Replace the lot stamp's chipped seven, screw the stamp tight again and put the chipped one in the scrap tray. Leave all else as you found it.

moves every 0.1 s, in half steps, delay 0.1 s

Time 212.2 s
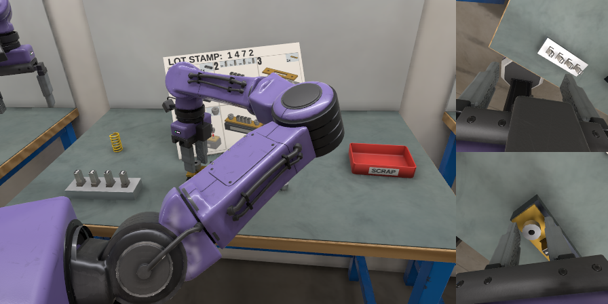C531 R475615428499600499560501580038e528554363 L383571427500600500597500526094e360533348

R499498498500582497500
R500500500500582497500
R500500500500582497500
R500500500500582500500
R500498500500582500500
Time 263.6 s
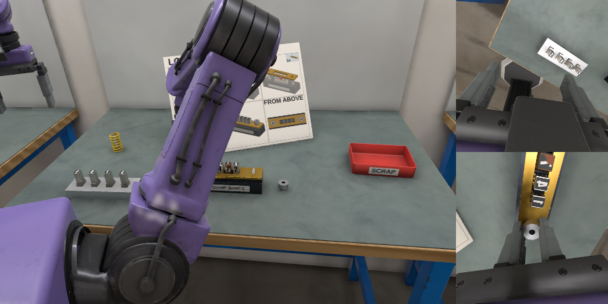C531 R475615428499600498529498404024e504524358 L383571427500600500597500526094e360533348

R500500500501394502497
R500500500501394502497
R500500500500396500497
R500500500500396500497
R498498501501394502497
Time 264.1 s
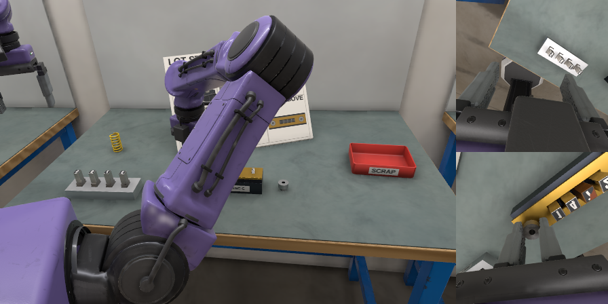C531 R475615428500600498586499450024e514532359 L383571427500600500597500526094e360533348

R500498500500394503497
R500500500500394503497
R500500500501394502497
R500500500501394502497
R500500500501394502497
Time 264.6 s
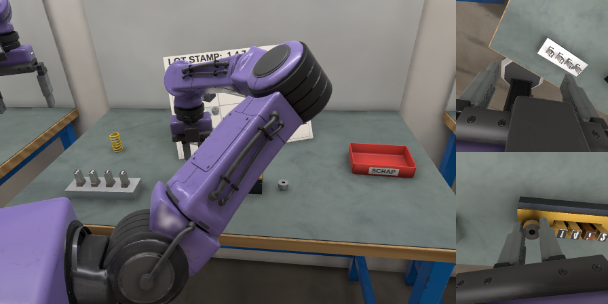C531 R475615428500600499598500522024e521540361 L383571427500600500597500526094e360533348

R500498500501394502497
R500500500500412500497
R500498500500444500497
R500500500500474500497
R500500500500492500497
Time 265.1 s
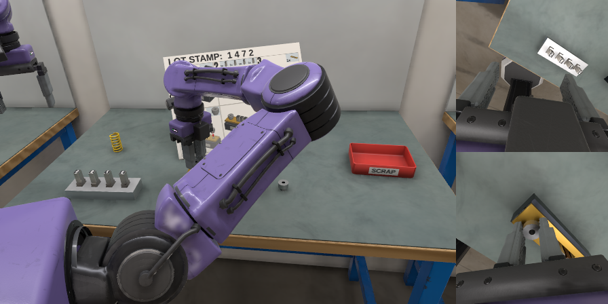C531 R475615428500600499564500577024e525547362 L383571427500600500597500526094e360533348

hold
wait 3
R500498500
Re504510502
R500496500
hold
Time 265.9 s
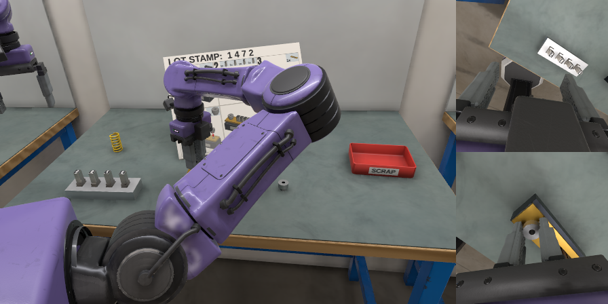C531 R475614428500600499561500579024e525548362 L382571427500600500597500526094e360533348

Re507512502
R500498500
R500498500
R500496500e506512501
hold
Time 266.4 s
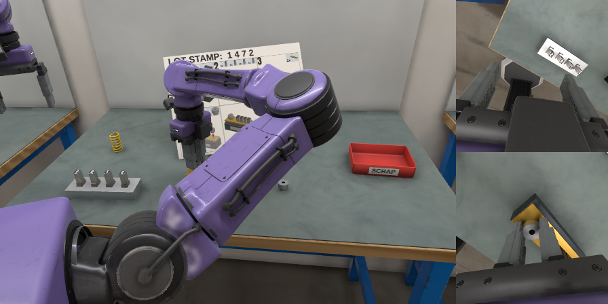C531 R475614428500600499561500579024e526550363 L383571427500600500597500526094e360533348

R500496500
Re504510502
hold
R500498500
hold
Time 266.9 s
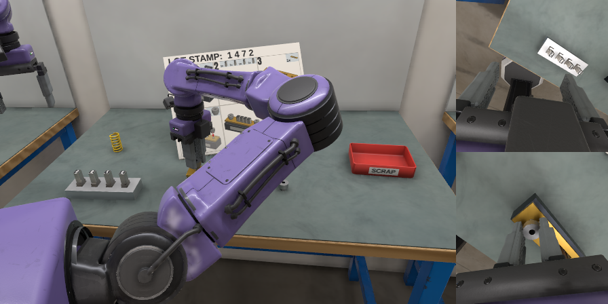C531 R475614428500600499561500579024e527552363 L382571427500600500597500526094e360534348

hold
R500498500500500500497
R500500500500500500497
R500500500500500500497
R500500500500500500497
R500500500500500500497
R500502500500500500497
R500504500500500500497
R500504500500500500497
R500504500500500500497
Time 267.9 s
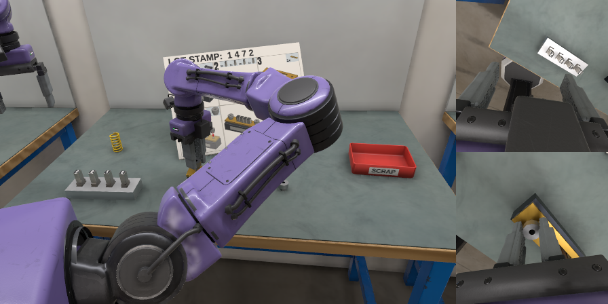C531 R475614428500600499561501579024e527552363 L382571427500600500597500526094e360533348

R500504500500500500497
R500504500500500500497
hold
hold
R500500500
hold
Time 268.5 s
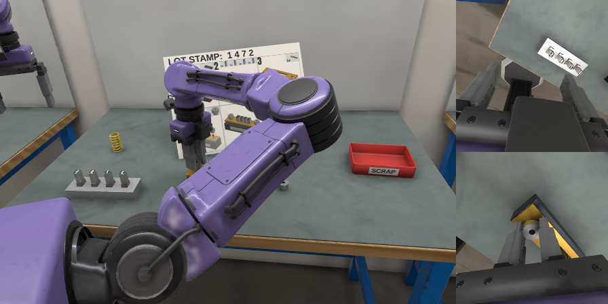C531 R475615428500600499561501579024e527552363 L382571427500600500597500526094e360533348

hold
R500500500500500500515
R500500500500500500514
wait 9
R500500500500514500500
R500500500500538500500
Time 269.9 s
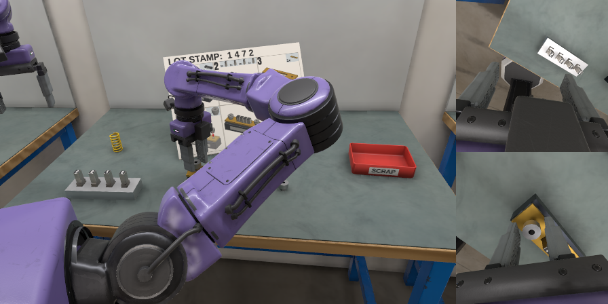C531 R475615428500600499561501579038e527552363 L383571427500600500597500526094e360533348

R499500498500562500500
R499498498499576498500
R499498498499582498500
R500498500499582498500
R500500500500582497500
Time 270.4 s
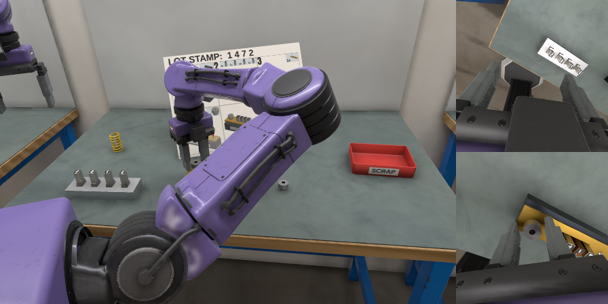C531 R475615428500600498589501545038e525549362 L382571427500600500597500526094e360533348

R500500500500582497500
R500500500502582499500
R499498498500582500500
R499498498500582500500
R499500498499582498500
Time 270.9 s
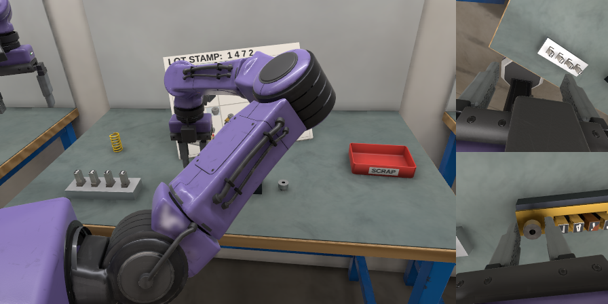C531 R475615428500600498599500489038e522542361 L382571427500600500597500526094e360533348

R500500500499582498500
R500500500499582498500
R502498499499582498500
R502498499500582497500
R500500500502582499500
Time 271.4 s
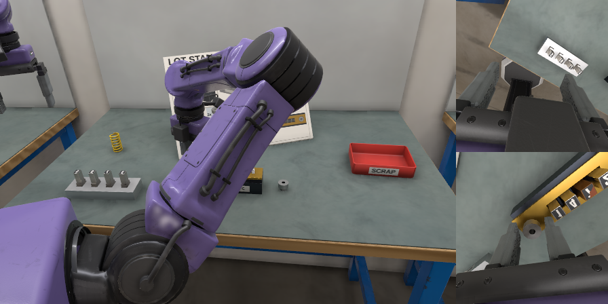C531 R475615428499600498577499436038e516535360 L382571427500600500597500526094e360533348

R500500500502582499500
R498500501500582500500
R500498500499582498500
R500498500499582498500
R500498500499582498500
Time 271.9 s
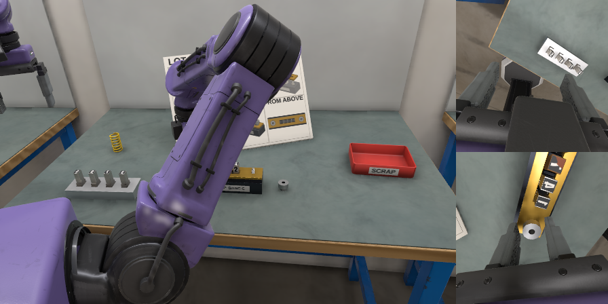C531 R475615428499600498529498404038e509528358 L383571427500600500597500526094e360533348

R500500500499582498500
R500500500500582500500
R500500500502582499500
R500500500502582499500
R500500500499582498500
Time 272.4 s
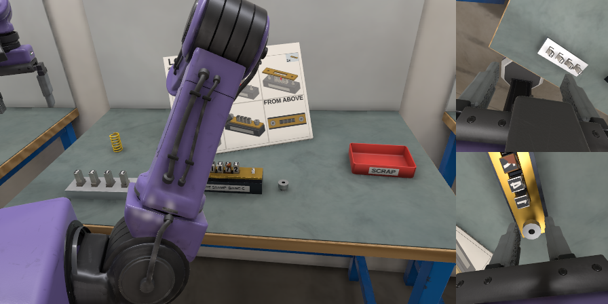C531 R475615428499600499472498404038e499522357 L383571427500600500597500526094e360533348

R500500500499568498500
R500500500499544498500
hold
hold
hold
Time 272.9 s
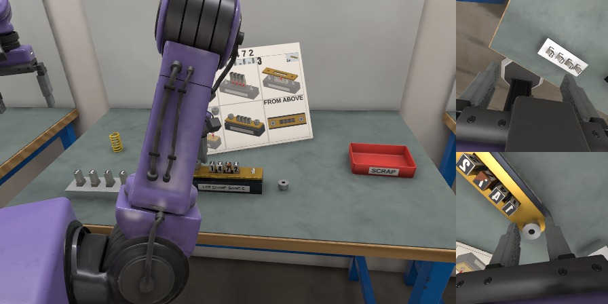C531 R475615428499600498439498421038e492519357 L382571427500600500597500526094e360533348

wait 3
R500498500500500500497
R500498500500500500497
R500498500500500500497
R500500500500500500497
R500500500500500500497
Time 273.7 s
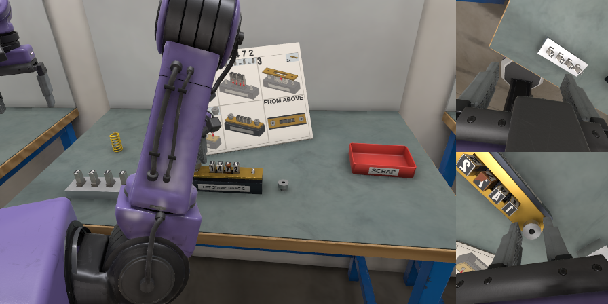C531 R475615428499600498439498421033e492518357 L383571427500600500597500526094e360533348

R500500500500500500497
R500500500500500500497
R499500498500500500497
R499500498500500500497
R499500498500500500497
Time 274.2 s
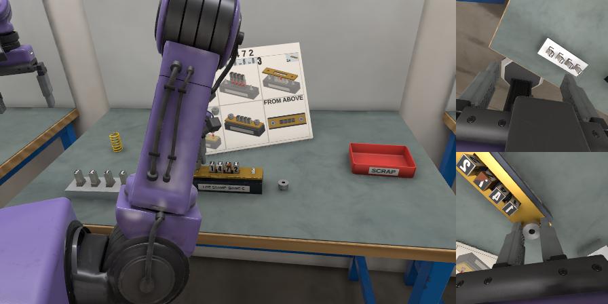C531 R475615428499600498439498421026e492518357 L382571427500600500597500526094e360533348

R500500500500500500497
hold
R500500500500500500497
R500500500500500500497
R500500500500500500497
R500500500500500500497
R500500500500500500497
R500500500500500500497
R500500500500500500497
R500500500500500500497
R500500500500500500497
R500500500500500500497
R500500500500500500497
R500500500500500500497
R500500500500500500497
R500500500500500500497
R500500500500500500497
R500500500500500500497
R500500500500500500497
R500500500500500500497
R500500500500500500497
R500500500500500500497
R500500500500500500497
R499500498500494500497
R499500498501466502497
R499500498501434502497
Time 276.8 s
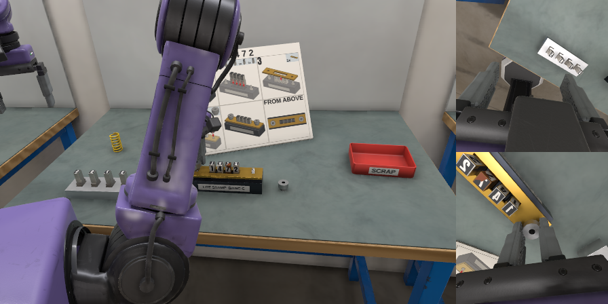C531 R475615428499600498439498421024e492519357 L382571427500600500597500526094e360533348

R500500500501410502497
R500500500501398502497
R500500500500396503500
R500500500500394503500
R500500500501394502500
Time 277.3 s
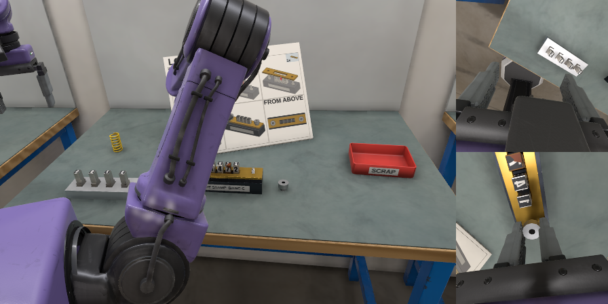C531 R475615427499600498492498400024e501523357 L383571427500600500597500526094e360533348

R502500499501394502500
R500500500501394502500
R500500500500394500500
R500500500500394500500
R500500500501394502497
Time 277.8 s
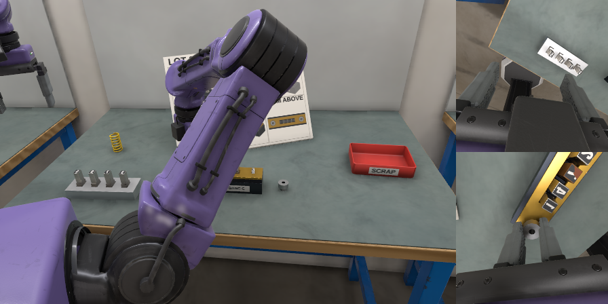C531 R475615428499600498562499422024e511530359 L383571427500600500597500526094e360533348

R502498499501394502497
R502500499501394502497
R502500499501394502497
R500500500501394502497
R500498500500394503497
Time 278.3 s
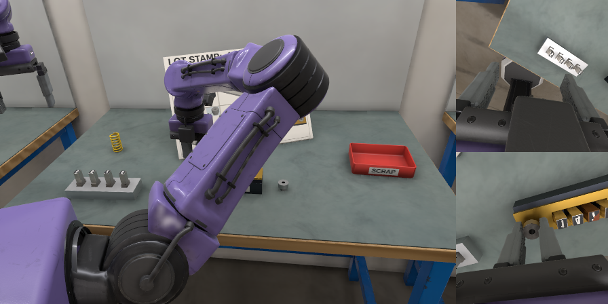C531 R475615428500600498599500485024e519538360 L382571427500600500597500526094e360533348

R500498500498394501497
R500500500500394500497
R500500500501394502500
R500500500501400502500
R500498500501428502497
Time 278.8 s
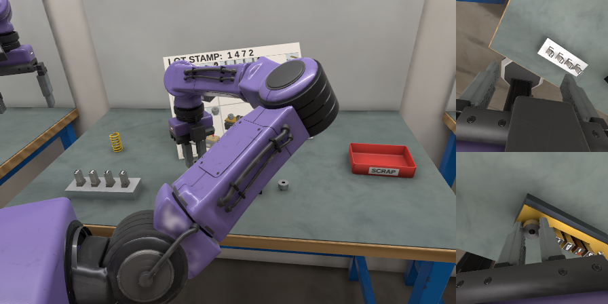C531 R475615428500600498583500556024e524546362 L382571427500600500597500526094e360533348

R500500500500460500497
hold
R500500500500496500497
hold
hold
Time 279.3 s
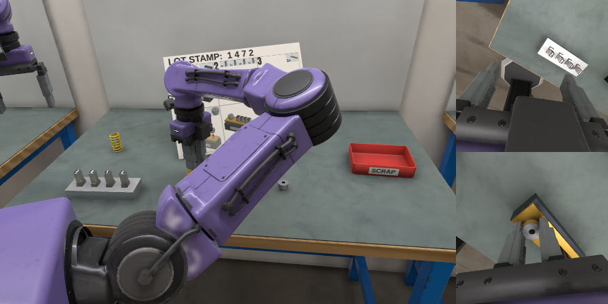C531 R475615428500600499561501579024e526549362 L382571427500600500597500526094e360533348

hold
R500498500
Re501506502
R499496498
Re505512503
R499496498
hold
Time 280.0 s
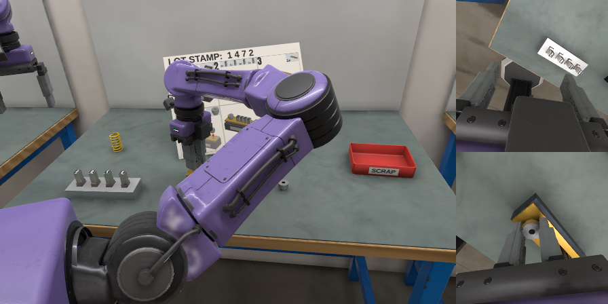C531 R475614427500600499561501579024e526550362 L383571427500600500597500526094e360534348

Re503510503
R500498500
Re504514505
R500496500
R500496500
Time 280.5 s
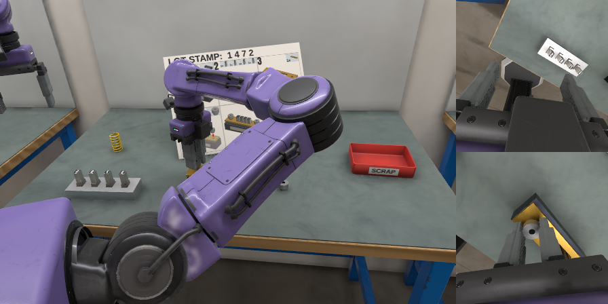C531 R475614428500600499561501579024e527552363 L383571427500600500597500526094e360533348

Re503508503
hold
hold
hold
hold
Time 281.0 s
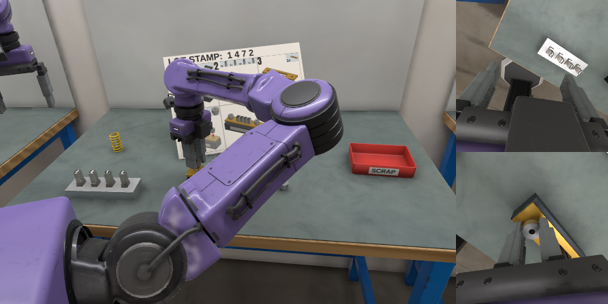C531 R475613428500600499561501579024e528553363 L383571427500600500597500526094e360533348

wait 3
R500488500500500500490
R500476500503500500500e503504497
R496472501
R487476500503504500500e497502505
R468484503500508500500
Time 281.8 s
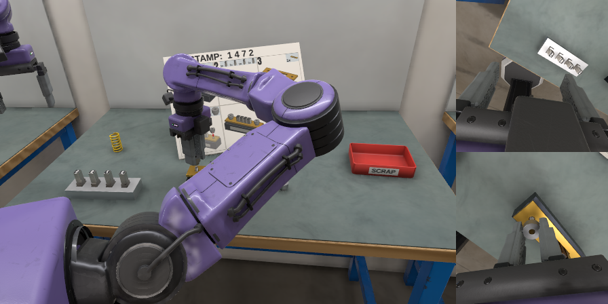C531 R474610428500600500561500579023e528554363 L382571427500600500597500526094e360533348

R451490504500514500500
R441494504500518500500
R440500505500520500500
R444510507500524500500
R447520508500526500500
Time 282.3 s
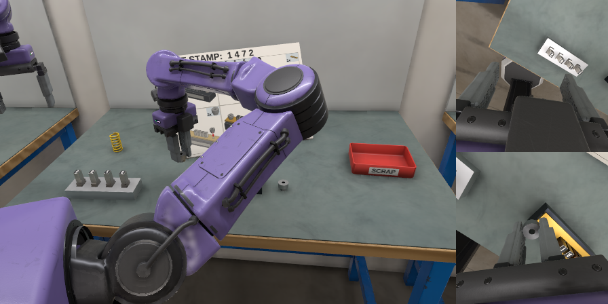C531 R465609429501600500569500572023e522549367 L382571427500600500597500526094e360533348

R453532505501524502500
R460540505501520502500
R473544502501514502500
R486546501
R496550501
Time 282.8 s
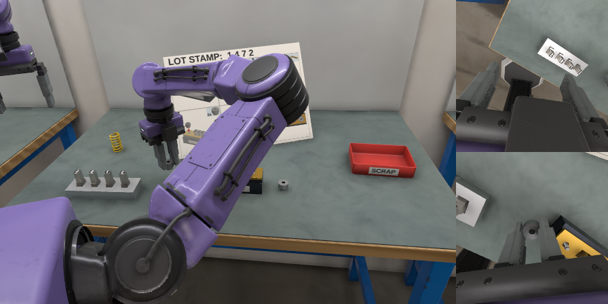C531 R456616430500600500579500561023e516546372 L382571427500600500597500526094e360533348

R500550503
R500544500
R499534498
R500522497
hold
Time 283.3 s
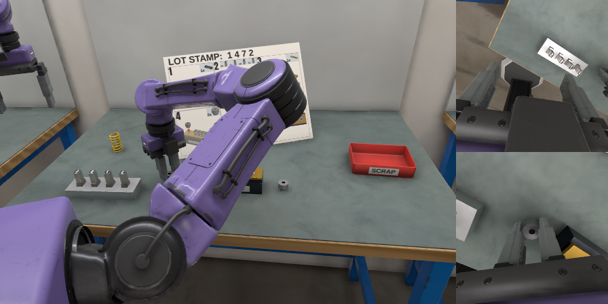C531 R456625430500600500579500561023e515549374 L383571427500600500597500526094e360533348

hold
R500500500
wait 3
R500502500
R500504500
R500506500
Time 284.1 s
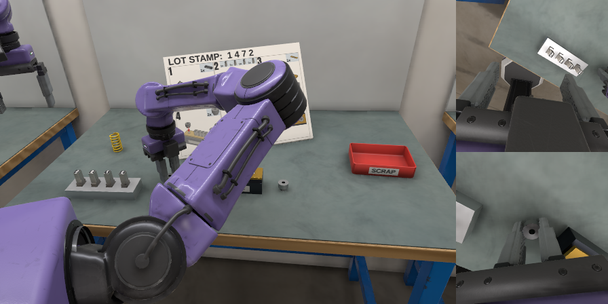C531 R456626430500600500579500561023e515549374 L382571427500600500597500526094e360533348

R500506500
R500506500
R499506498e503508503
R499506498
R499506498
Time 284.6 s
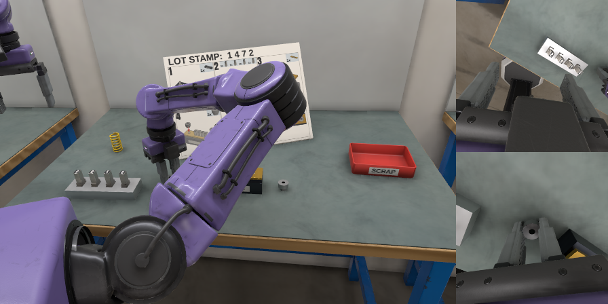C531 R456627430500600500579500561023e515550375 L383571427500600500597500526094e360533348

R500500500
hold
hold
hold
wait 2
R500500500500500500515
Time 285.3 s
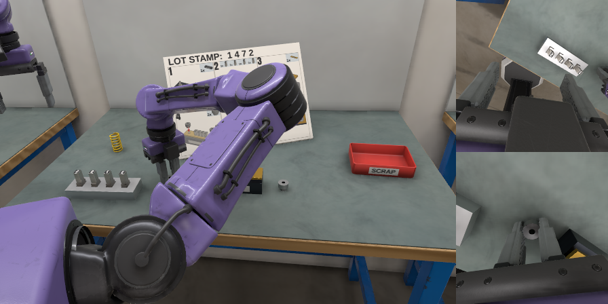C531 R456627430500600500579500561023e516550375 L382571427500600500597500526094e360533348

hold
hold
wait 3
R499482498
R500464500
R502446499500502500500
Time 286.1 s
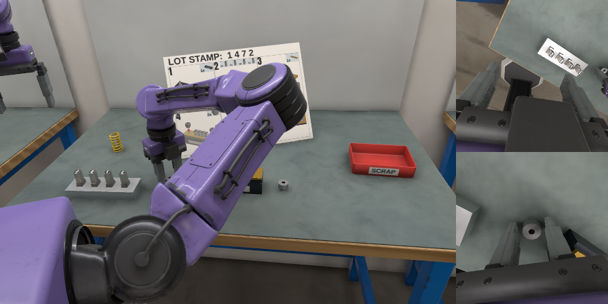C531 R456627430500600500579500561038e516550375 L382571427500600500597500526094e360533348

R502440499500504500500
R504440499500514500500
R507444499500522500500
R512452498499534498500
R516458497499542498500
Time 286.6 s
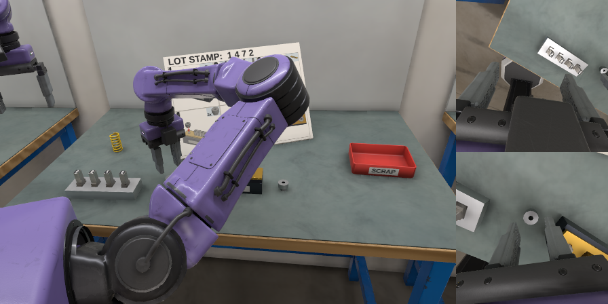C531 R457616430500600500583500556038e516546372 L382571427500600500597500526094e360533348

R519466498499548498500
R522472498500550500500
R522480498500548500500
R522486498500544500500
R522490498500542500500
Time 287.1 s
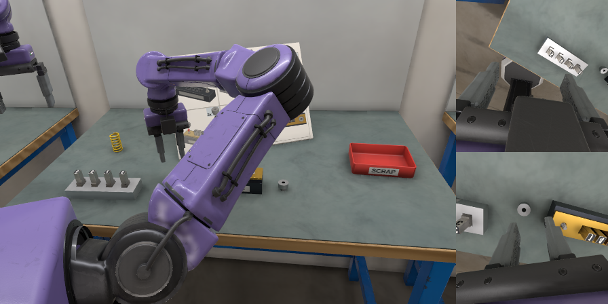C531 R461609430500600500596500527038e516542368 L382571427500600500597500526094e360533348

R523492499500540500504
R524492498500540500500
R523494497500540500500
R525494495499540498500
R525494495499540498500
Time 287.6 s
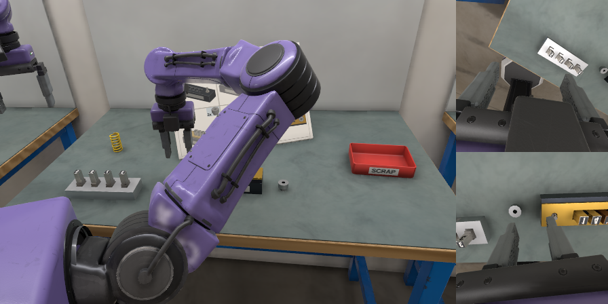C531 R465607429500600500600500499042e518540364 L382571427500600500597500526094e360533348

R526494497499540498500e509496485
R526496497500540500500
R525496495500540500505
R526498494500540500504
R525496495500540500500
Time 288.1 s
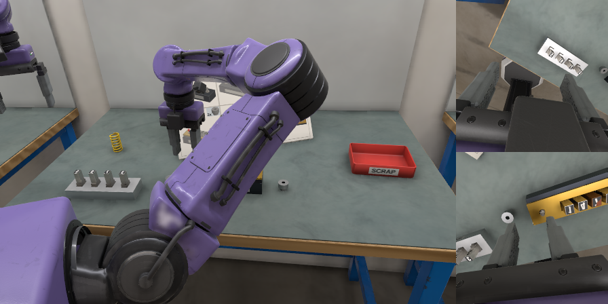C531 R470606428500600500596500471047e519539361 L382571427500600500597500526094e360533348

R526496497500540500500
R527496498499538498500
R527498498499538498503
R526498497499540498500
R526500497502540499504
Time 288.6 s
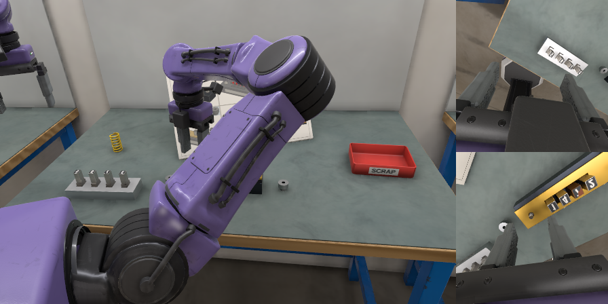C531 R476606428500600500584500445046e520537358 L383571427500600500597500526094e360533348

R525498495502540499500
R523498497500540500500e504496486
R522498498500540500500e509504492
R522500498500540500500e523522497
R520502499500540500505e530536499
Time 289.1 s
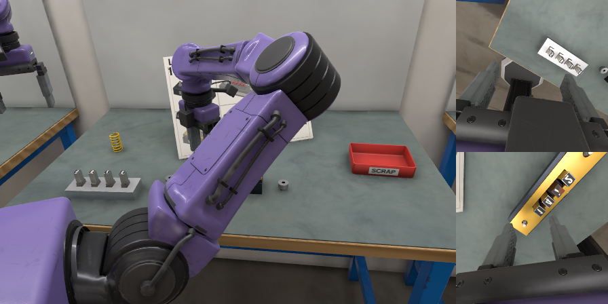C531 R481605427500600500565500424050e521536355 L382571427500600500597500526094e360533348

R522504498500540500503e534544500
R520504496500540500500e533546502
R520504496499540498500e531546500
R519504498499540498500e527544501
R519504498499540498500e524542501
